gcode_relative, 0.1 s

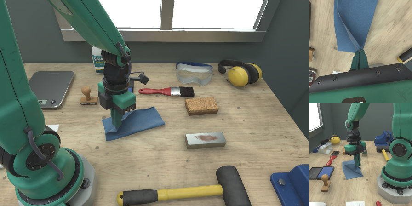R 214 39 62, -16 -3 -99, -2 -100 3, 2. Camera 13 -289 514, 53 47 -70, 68 -74 3

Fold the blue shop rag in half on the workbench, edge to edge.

G91 G1 X0.9 Y14.0 Z-6.4 A0.1 B-1.0 C0.2 S4.4
